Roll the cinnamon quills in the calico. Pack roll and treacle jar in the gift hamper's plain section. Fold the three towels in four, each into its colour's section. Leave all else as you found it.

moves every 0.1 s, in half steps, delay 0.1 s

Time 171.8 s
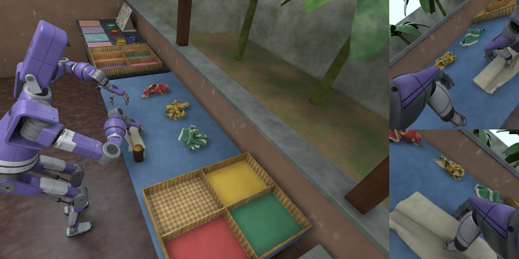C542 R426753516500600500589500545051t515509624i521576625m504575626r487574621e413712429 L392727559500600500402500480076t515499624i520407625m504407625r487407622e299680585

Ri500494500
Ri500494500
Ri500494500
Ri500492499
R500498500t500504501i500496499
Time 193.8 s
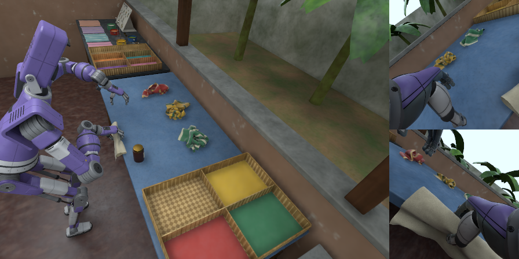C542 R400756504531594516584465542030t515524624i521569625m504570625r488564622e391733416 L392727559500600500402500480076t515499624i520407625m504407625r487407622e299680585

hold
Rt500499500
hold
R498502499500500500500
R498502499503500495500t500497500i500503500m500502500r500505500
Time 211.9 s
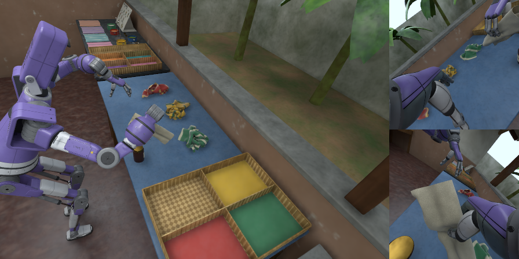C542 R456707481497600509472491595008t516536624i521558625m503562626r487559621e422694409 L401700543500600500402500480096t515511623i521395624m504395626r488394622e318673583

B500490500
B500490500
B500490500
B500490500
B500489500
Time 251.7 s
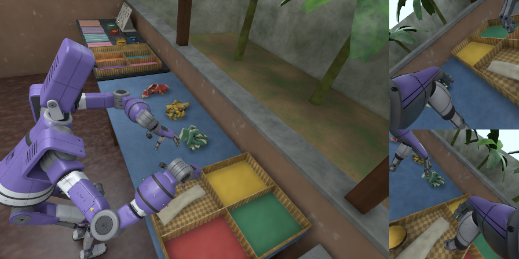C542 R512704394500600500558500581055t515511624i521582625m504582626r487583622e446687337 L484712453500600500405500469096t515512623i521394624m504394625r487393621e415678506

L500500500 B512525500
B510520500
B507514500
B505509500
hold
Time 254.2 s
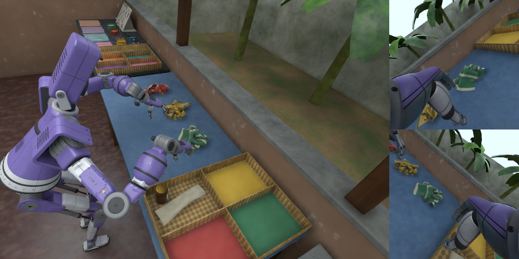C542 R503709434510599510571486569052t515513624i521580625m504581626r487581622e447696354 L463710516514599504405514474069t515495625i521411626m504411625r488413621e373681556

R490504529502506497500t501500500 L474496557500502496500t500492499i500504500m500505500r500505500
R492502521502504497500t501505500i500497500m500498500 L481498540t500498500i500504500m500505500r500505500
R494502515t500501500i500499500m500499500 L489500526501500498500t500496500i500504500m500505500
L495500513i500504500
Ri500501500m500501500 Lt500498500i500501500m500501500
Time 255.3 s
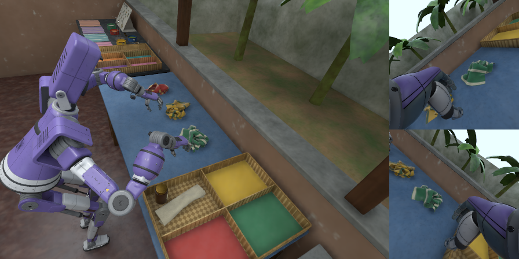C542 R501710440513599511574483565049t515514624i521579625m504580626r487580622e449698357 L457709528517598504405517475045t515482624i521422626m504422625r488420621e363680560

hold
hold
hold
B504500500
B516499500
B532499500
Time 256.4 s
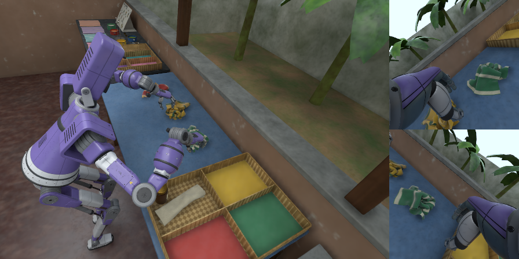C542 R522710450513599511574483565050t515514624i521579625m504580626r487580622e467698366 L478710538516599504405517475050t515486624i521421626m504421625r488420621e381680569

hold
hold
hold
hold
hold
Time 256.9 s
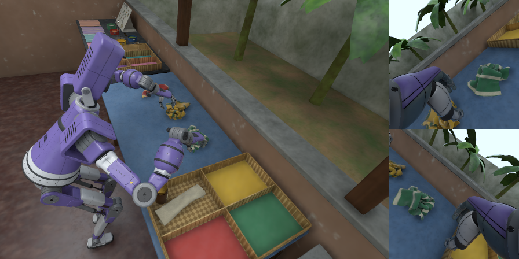C542 R522710450513599511574483565050t515514624i521579625m504580626r487580622e469698367 L478709538517598504405517475050t515486624i521421626m504421625r488420621e383680569

hold
L506506494t500499500r500501500
L515516486499498502500t500495500i500503500m500501500r500503500
L528530477498494503500t500497500i500502500m500502500r500502500
L537540468500492504500t500496500i500503500r500503500
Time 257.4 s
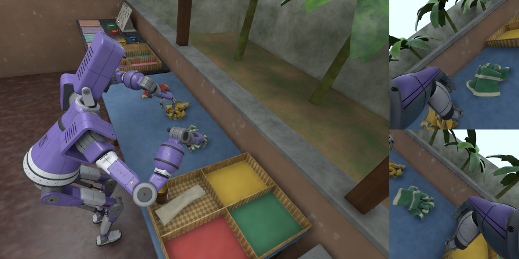C542 R522710450513599511574483565050t515514624i521579625m504580626r487580622e469698367 L480712536516599504405516474046t515483624i521422626m504421625r488422621e385681569

L545552459500492504500t501491499i500505499m500503499
L549556457500492504500t500498500i500503500m500504500r500503500
L550560458499490506500t500497500i500503500m500502500
L548560458497490505500t499501501e561526459
L543558462498492503500r500502500e550522462
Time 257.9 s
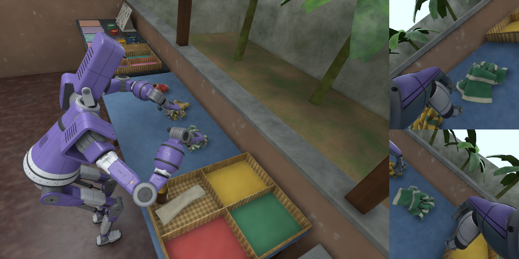C542 R522710450513599511574483565050t515514624i521579625m504580626r487580622e469698367 L492726525510599504407511466037t515478624i521427625m504425625r488425622e402689561

L537552468499492502500t500495499i500503499m500502500
L529548475500494504500t500499500i500501500m499500500
L523542481498494503500t500501500i500499500m500502500
L522542483499494502500
L522542483499494502500i500499500m500502500
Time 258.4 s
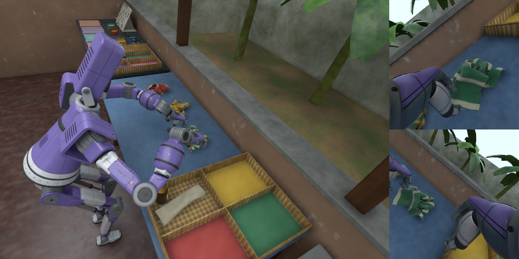C542 R522710450513599511574483565050t515514624i521579625m504580626r487580622e469698367 L501739518506600502409507460035t515477624i521428625m504426625r488427621e412694551

L519542483499494502500
L517538487499496502500i500501500
L512530491500496500500
L509524493500498500500
L504522498
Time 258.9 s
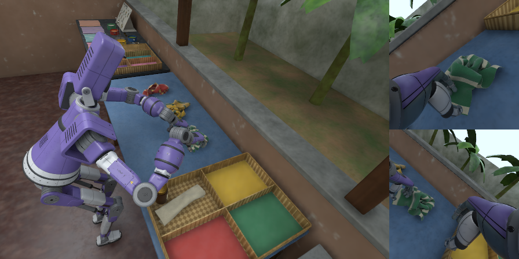C542 R522710450513599511574483565050t515514624i521579625m504580626r487580622e469698367 L505749514505600502411505456035t515478624i521428625m504428625r488427621e417699545

L501518498500500500500
L500514500e500500500
L500512500
L499510502
L500508500
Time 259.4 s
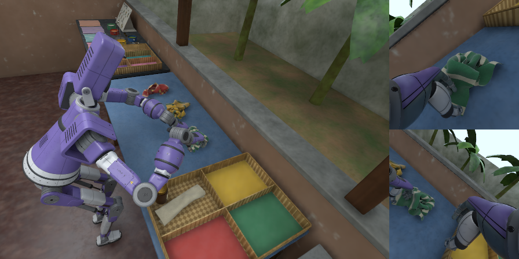C542 R522710450513599511574483565050t515514624i521579625m504580626r487580622e469698367 L505753514504600502411505455035t515478624i521428625m504428625r488427621e417701543

hold
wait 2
Lt501498500i500501500r500505500
Lt501493499i500503500m500501500r500506500
Lt501489498i500505499m500503500
Lt501489498i500505499r500503500
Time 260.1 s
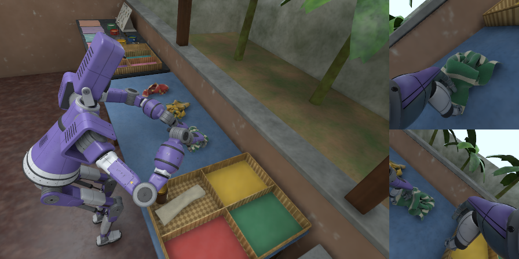C542 R522710450513599511574483565050t515514624i521579625m504580626r487580622e469698367 L505754514504600502411505455028t515473624i521431625m504429625r488432621e417701543

L502502501t501491498i500505499m500504499r500502500
Lt500496500r500503500
L502500501t500498500
L503500502i500501500m500502500r500503500
L503500502i500501500
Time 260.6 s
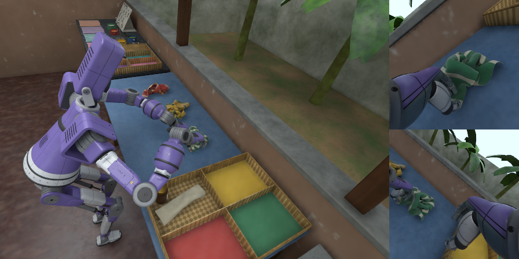C542 R522710450513599511574483565050t515514624i521579625m504580626r487580622e469698367 L506754514504600502411505456016t516465623i521436624m504433624r488436621e417701543

L503500502r500502500
L503500502t500497499i500503500m500502500
L505500503r500501500
Lt500495499i500504500m500502500r500501500
L504498500t500496499m500502500r500502500
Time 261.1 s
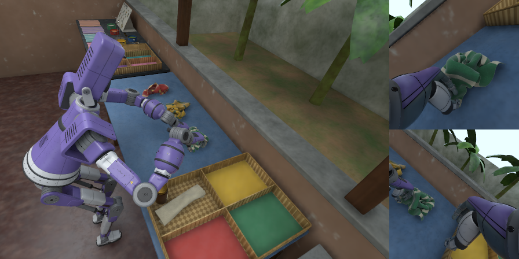C542 R522710450513599511574483565050t515514624i521579625m504580626r487580622e469698367 L507754515504600502411505456011t516463622i521439624m504436624r488438621e418701543

L504500500t500496499i500503499m500503500
L503500502t500497500r500502500
L503500502t500497500i500502500m500502500r500502500
L503500502i500502500m500502500
L503500502499500502500t500498500i500502500r500502500
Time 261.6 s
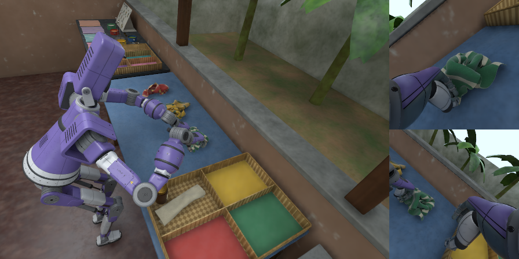C542 R522710450513599511574483565050t515514624i521579625m504580626r487580622e469698367 L508754515504600502411505455001t516457621i521443624m504439624r488441621e418701542

L505500503t500497500i500503500m500503500r500503500
L506500501t500497499
L503500502t500497499i500503499m500502500r500502500
L503500502499500502500t500496499i500504499m500502500r500502500
L503500502
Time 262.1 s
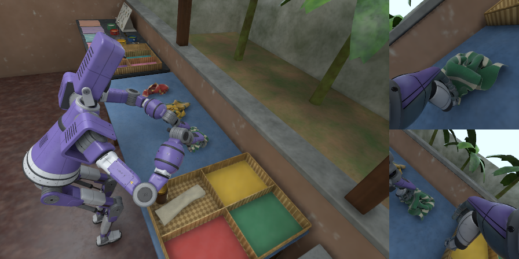C542 R522710450513599511574483565050t515514624i521579625m504580626r487580622e469698367 L509754516503600502411504455000t516456621i521444624m504442624r488444622e419701542

L503500502
Lt501496499i500505499m500502500r500502500
hold
Lt501496499
L500500500i499505498m500502499r500502500
Lt501495498
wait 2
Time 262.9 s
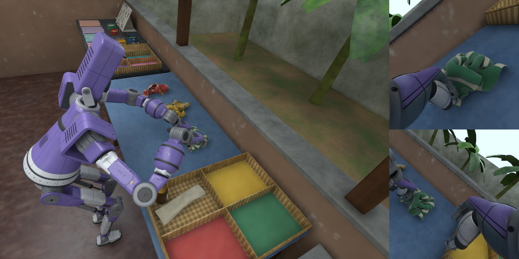C542 R522710450513599511574483565050t515514624i521579625m504580626r487580622e469698367 L509754516503600501411503455000t515455621i521446624m504446624r488448622e419700541

hold
L498494499
L497488501
L496482500
L493480500
L495482501
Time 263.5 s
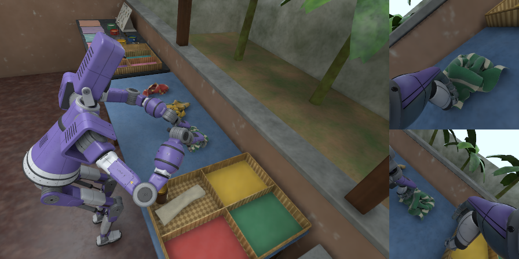C542 R522710450513599511574483565050t515514624i521579625m504580626r487580622e469698367 L508751516503600501411503455000t515454621i521446624m504446624r488448622e419699543

L496486500
Lt500506503i500499501m500499502r500502500
L500498500t500503503i500502501m500502502r500503500
Lr500501500
Lt501499501i500505500m500504500
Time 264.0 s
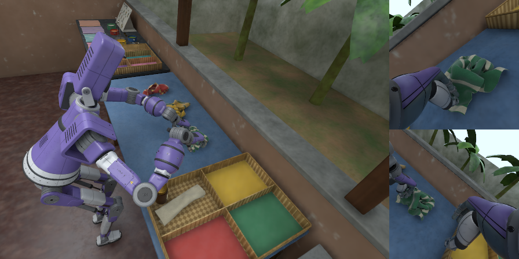C542 R522710450513599511574483565050t515514624i521579625m504580626r487580622e469698367 L508749516503600501411503455000t514458624i521446626m504446626r488450622e419699543

R499502502t500503500i500497500m500497500r500497500 L499498502501500498500t501499499i500501499m500500499
R496512511506500494500t500505500m500498500 L494494503t501501499i500499499m500498499r500497500
R493526524510500487500t500502500i500498500m500498500r500498500 L487488506501502498500t500501500m500498500r500497500
R490542541516502481500t500501500i500499500r500496500 L480478511502506497500t500507500i500494500m500493500r500493500
R488554553520502477500t500506499i500496499m500497499r500493500 L473468514504508493500t500505501i500497501m500496501e473484535
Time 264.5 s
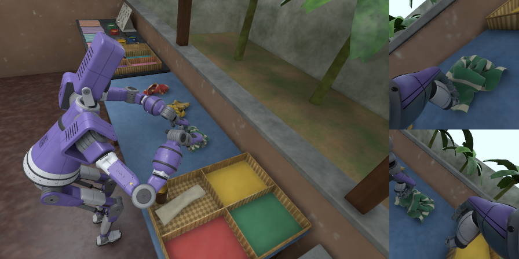C542 R521713453519597516573475564044t515518625i521577625m504577626r487578622e467700366 L506747517504600502410505456000t515459624i521446625m504446625r488447622e417698545

R486558556524502475500t500502500i500498500m500497500r500498500 L469464517502508492500t500509500i500492500m500491500r500492500e468482539
R485554554521500475500t500504500i500495500m500495500r500496500 L470464520502508492500t500503500i500498500m500498500r500496500e465484535
R488548548519500479500t500502500m500495500 L472462523502508492500t500507500i500493500m500493500r500492500e465484533
R491546543516500481500t500503500i500499500m500499500 L473460526504510493500t500502500i500498500m500499500r500497500
R494544543515500483500t501510498i500496499m500498499 L471458529502512492500t500507500i500493500m500493500r500493500
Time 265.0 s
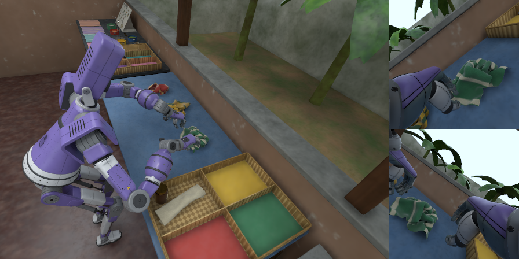C542 R518727468538586533566449556034t515522624i521571625m504572625r487571622e458716370 L499737522512599505408513464016t515469624i521438625m504438625r488437621e409694554

R494542543515500483500t500501500i500499500m500499500 L470454531502512492500t500502500i500499500m500498500r500499500
R494540543514500485500t500506499i500495500m500497500 L466452534503514490500t500507500i500494500m500493500r500493500
R496536539512500484500t499497501i500500501m500499501r500499500 L467452532503514490500t500502500i500498500m500498500r500498500
R496534535511500485500t500501500 L471458529503512490500t500507500i500493500m500493500r500493500
R497530529509502489500t500496501 L476464525502510492500t500502500i500498500m500499500r500499500
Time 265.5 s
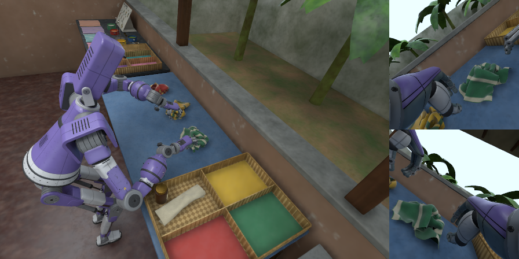C542 R518736479550575543556434549028t515526624i521569626m504570626r487570622e447732381 L490724531522597506406523476029t515475624i521431625m504431625r488430622e393688565

R501500498500500500500 L506508494499498502500t500507500i500494500m500494500r500494500
Lt500506500i500494500m500494500r500494500
Rt500499500
hold
hold
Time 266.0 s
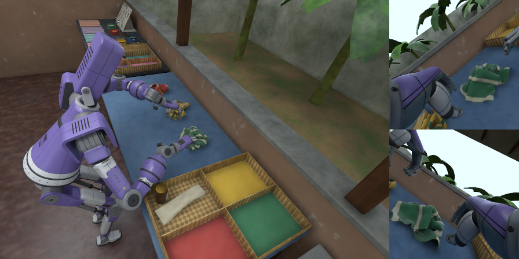C542 R518735479551575543556433549030t515524624i521569626m504570626r487570622e447732381 L490725531522597506406523476045t514483624i521423625m504423625r488423622e394689564

R503502499500500500500
Re511490493
Re517484487
Re518480485
L500498500
hold
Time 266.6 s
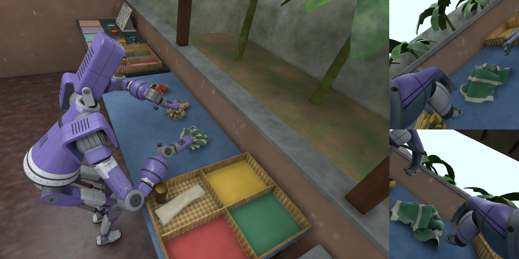C542 R518736479551575543556433549030t515524624i521569626m504570626r487570622e450729379 L491724531522597506406522476045t514483624i521423625m504423625r488423622e394689564

hold
hold
hold
Re519480488
Re538460478
Re545450475
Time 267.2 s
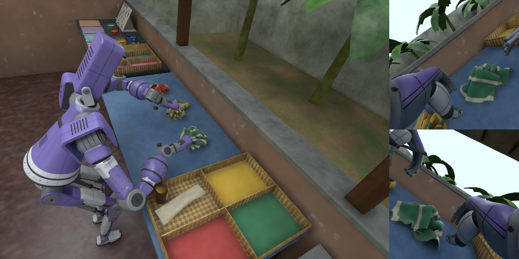C542 R518736479551575543556433549030t515524624i521569626m504570626r487570622e454725376 L491724531522597506406522476045t514483624i521423625m504423625r488423622e394689564

R500500500e543450481
Re542446483
Re542446488
Re540446491
Re537446496
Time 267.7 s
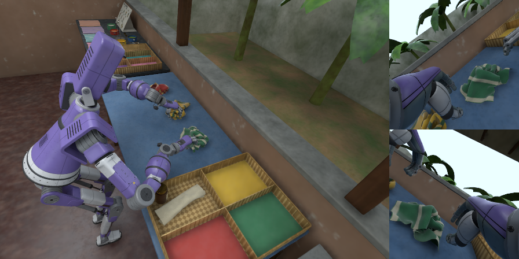C542 R518736479551574543556433549030t515524624i521569626m504570626r487570622e462714373 L491725531522597506406522476045t514483624i521423625m504423625r488423622e394689564

Re535446500
Re533448503
Re532450505
Re530448508
Re528450512
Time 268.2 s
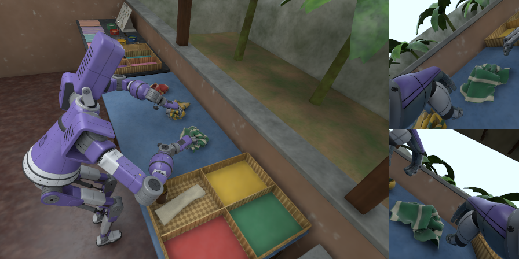C542 R518736479551574543556433549030t515524624i521569626m504570626r487570622e473697373 L491724531522597506406522476045t514483624i521423625m504423625r488423622e394689564

Re527448513
Re526448515
Re525448521
Re518462517
R500500500
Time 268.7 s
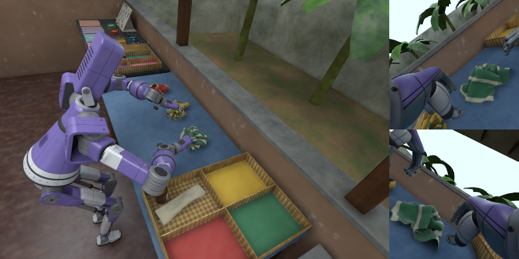C542 R518735479551574543556433549030t515524624i521569626m504570626r487570622e478687377 L491724531522597506406522476045t514483624i521423625m504423625r488423622e394689564

hold
hold
hold
R500506504500504500500
R500512507500508500500
R500518512500514500500
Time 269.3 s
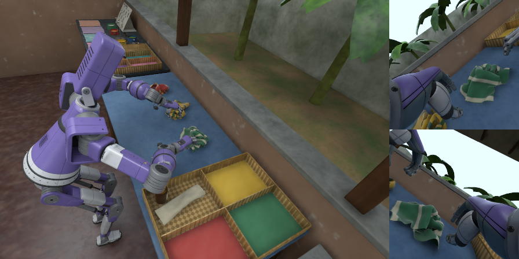C542 R518736480552575542557433548030t515524624i521569626m504570626r487570622e480686379 L491724531522597506406522476045t514483624i521423625m504423625r488423622e394689564

R497524517502518501500r500501500
R498528520502520501500
R501532519500520500500t500499500i500501500e506528550
R504530516500516500500e504522544
R505526515501510498500
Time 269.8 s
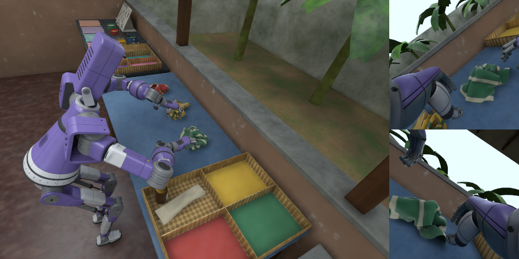C542 R518743483557575535564433539031t515524624i521570626m504570626r487571622e481692388 L491724531522597506406522476045t514483624i521423625m504423625r488423622e394689564

R506522510
R506520506500502500500
R509516505
R509516505
R508512507
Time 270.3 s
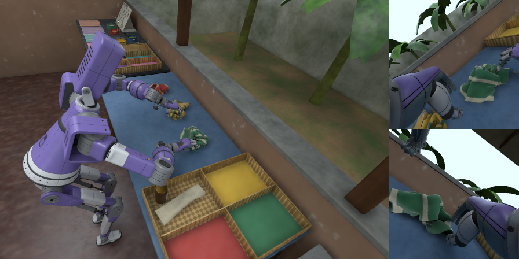C542 R520748486559574532565433535032t515523624i521570626m504570626r487571622e481696394 L491724531522597506406522476045t514483624i521423625m504423625r488423622e394689564

R509508508
R512504507
R514504508
R516502512
R516502512e505494515
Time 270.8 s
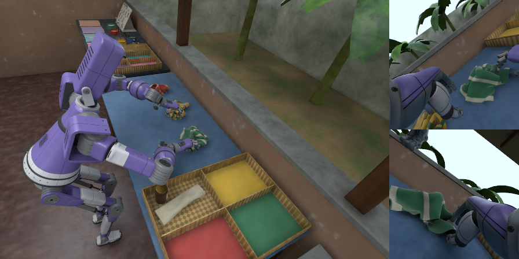C542 R523750488559574532565433535031t515523624i521570626m504570626r487571622e481697396 L491724531522597506406522476045t514483624i521423625m504423625r488423622e394689564

R514502508
R510502506
hold
hold
hold
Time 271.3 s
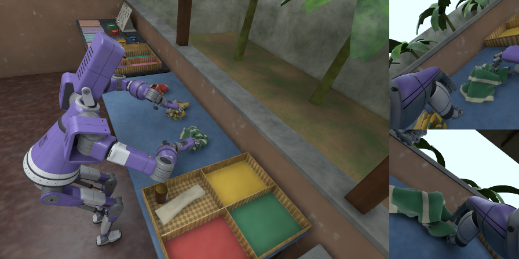C542 R526751490559574532565433535031t515524624i521570626m504570626r487571622e481696399 L491724531522597506406522476045t514483624i521423625m504423625r488423622e394689564

R502500501t500501500i500498499m500498499r500495500
Rt500506499i500495499m500497499r500493500
R503500499t501512498i500492499m500496499
Rt501513497i500493499m500496499
Rt501510497i500494498m500496499r500497500
R501498498t500507498i500495499m500496499r500497500
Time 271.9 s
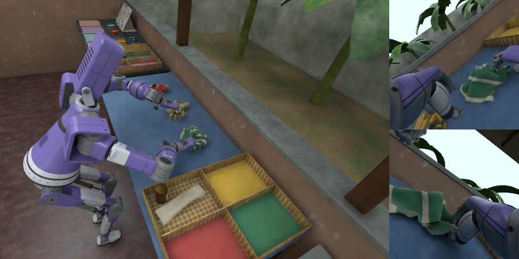C542 R526751490559574532565433535013t516536622i521562624m504566624r487564622e481696399 L491724531522597506406522476045t514483624i521423625m504423625r488423622e394689564

Rr500497500
R501498498m500498500
Rt499491504i500504502m500501502
R501498498i500504502m500501502
Rt500497502i500501501m500501501r500498500
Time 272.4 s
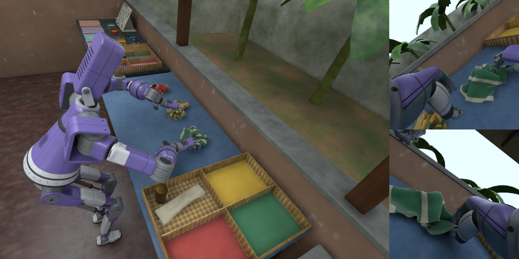C542 R526750489559574532565433535010t516537623i521560625m504563625r487561622e481696398 L491724531522597506406522476045t514483624i521423625m504423625r488423622e394689564

Rt501509498i500494499m500497499r500496500
Rt501514495i500491497m500495498
Rr500497500
Rt500506498m500497499
hold
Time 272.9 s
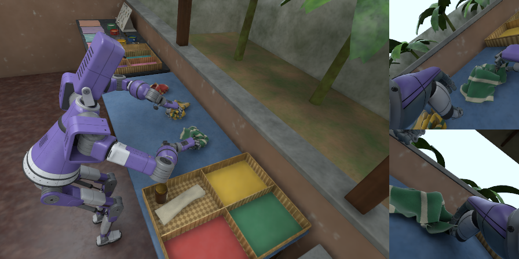C542 R526750489559574532565433535001t516542621i521556624m504559624r487557622e481696398 L491724531522597506406522476045t514483624i521423625m504423625r488423622e394689564

hold
hold
Rt500505498m500498500r500499500
Ri499495499
hold
Rt500506498
hold
Ri500495498m500498499r500499500
hold
Rt501507498
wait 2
R502500501
hold
Ri500493498
